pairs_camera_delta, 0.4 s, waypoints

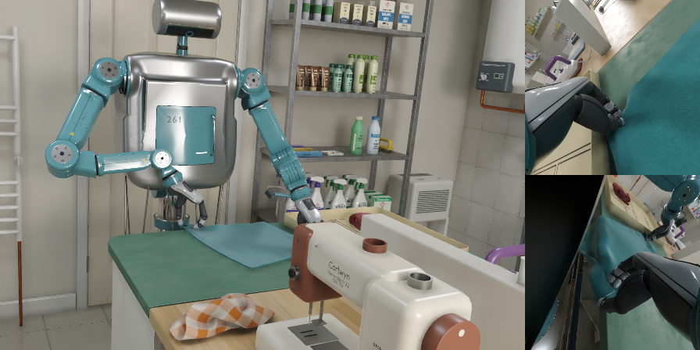R -231 150 1741, -13 96 24, 99 15 -6, 36, tips 15 21 125, 21 72 125, 4 72 125. L 138 206 1632, -2 97 25, -61 -21 76, 0, tips 16 -32 125, 20 -48 125, 5 -46 125. Base. Camera 1417, 7 -97 -21

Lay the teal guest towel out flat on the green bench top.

R: position x=-6 y=-7 z=+7 rotation rx=+6.4 ry=-0.2 rz=+3.0 thumb thumb_x=+0 thumb_y=+0 thumb_z=+0 index index_x=-1 index_y=+0 index_z=+0 middle middle_x=+0 middle_y=+1 middle_z=+1 | L: position x=+0 y=+3 z=+2 rotation rx=+0.2 ry=+0.0 rz=+0.0 thumb thumb_x=+1 thumb_y=-18 thumb_z=-6 index index_x=+0 index_y=+11 index_z=-4 middle middle_x=+0 middle_y=+4 middle_z=-2 | base forward=+0 left=+0 turn_left=+0.0
